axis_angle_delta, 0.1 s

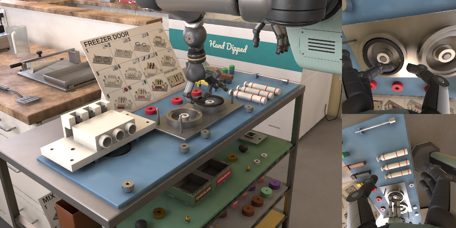R 403 -328 205, 0 0 -100, -98 18 0, 100, tips 0 -59 145, 23 58 146, 0 58 146, -23 57 147. L 499 -35 63, -2 -10 -99, 18 98 -11, 24, tips 0 25 130, 23 -102 130, 0 -17 130, -23 -99 132. Base. Camera -231 934 566, 61 -68 -42, -75 -66 -4

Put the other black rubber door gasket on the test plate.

right position: 0.0 0.0 0.0; gripper: 10.0; thumb: 0.0 0.0 0.0; index: 0.0 0.0 0.0; middle: 0.0 0.1 0.0; ring: 0.0 0.0 0.0
left position: -0.1 -0.1 1.5; rotation: 0.03 0.97 0.26 0.1; gripper: 1.7; thumb: 0.0 -0.6 -0.1; index: 0.0 -0.1 -0.1; middle: 0.0 0.1 0.0; ring: 0.0 -0.3 -0.2
base: 0.0 0.0 0.0
